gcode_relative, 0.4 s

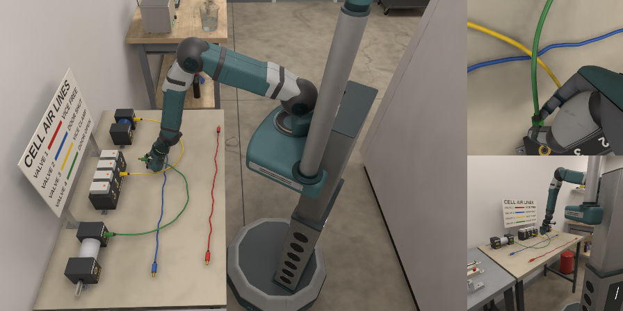R 582 214 68, 87 -10 -48, -37 51 -77, 4, tips 15 32 124, 16 58 125, 7 45 62. Base. Camera -170 784 1107, 33 -57 -75, -86 -52 1

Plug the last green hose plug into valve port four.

G91 G1 X32.8 Y25.5 Z-16.0 A-0.6 B0.0 C1.7 S0.0
M100 (thumb) 1.0 1.0 -0.7
